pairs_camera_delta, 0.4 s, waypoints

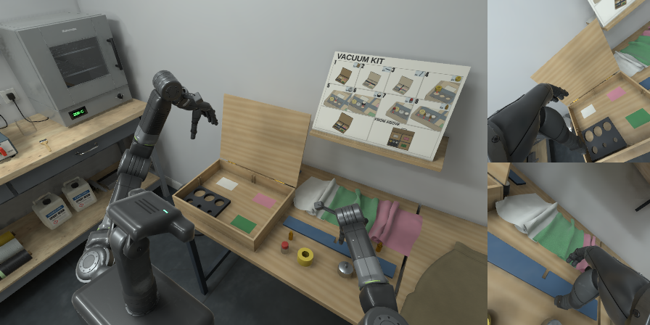R 371 255 974, 6 79 61, 58 -52 62, 73, tips 15 3 124, 24 91 125, 6 91 125, -10 40 66, -21 39 59. L -143 -122 973, 6 80 60, -58 51 -63, 96, tips 15 12 123, 21 -106 124, 4 -106 125, -13 -107 122, -28 -104 102. Base. Camera 903, -6 -80 -60

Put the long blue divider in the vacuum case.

R: position x=+1 y=+37 z=+29 rotation rx=+0.4 ry=+0.3 rz=-0.3 grip=-9 thumb thumb_x=+0 thumb_y=+4 thumb_z=+0 index index_x=+0 index_y=-2 index_z=+0 middle middle_x=+0 middle_y=-2 middle_z=+0 ring ring_x=+0 ring_y=+1 ring_z=+0 little little_x=+0 little_y=+0 little_z=+0 | L: position x=+0 y=+0 z=+0 | base forward=+0 left=+0 turn_left=+0.0
